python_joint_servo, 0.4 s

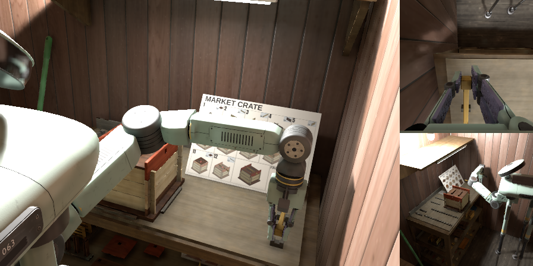R joints 17 112 90 82 68 93 89, 507 -491 99, 0 0 -100, 15 99 0, 21. Torso joints 602. Base. Camera -205 -395 663, 90 15 -41, 19 -98 6
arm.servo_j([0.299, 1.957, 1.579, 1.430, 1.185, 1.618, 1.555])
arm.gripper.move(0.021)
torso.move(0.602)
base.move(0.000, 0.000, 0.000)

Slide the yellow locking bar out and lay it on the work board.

arm.servo_j([0.290, 1.895, 1.606, 1.477, 1.244, 1.568, 1.531])
arm.gripper.move(0.015)
